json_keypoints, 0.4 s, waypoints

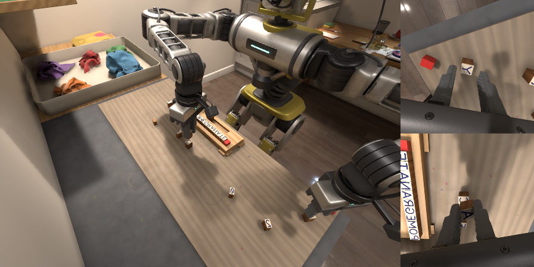R 418 25 102, 1 0 -100, 95 32 1, 19. L 309 403 69, 0 0 -100, 86 -51 0, 32. Base. Camera 640 348 513, -43 -53 -73, -78 62 2
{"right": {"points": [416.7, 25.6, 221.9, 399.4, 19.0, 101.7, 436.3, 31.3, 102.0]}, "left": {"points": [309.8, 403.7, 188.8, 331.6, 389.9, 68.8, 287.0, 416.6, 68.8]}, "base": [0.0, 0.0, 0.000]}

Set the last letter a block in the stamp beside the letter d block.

{"right": {"points": [293.4, -4.2, 216.7, 282.9, -5.2, 96.7, 303.0, -4.0, 96.6]}, "left": {"points": [309.7, 403.6, 188.7, 331.6, 390.0, 68.6, 287.0, 416.6, 68.7]}, "base": [-0.1, -0.1, 0.000]}
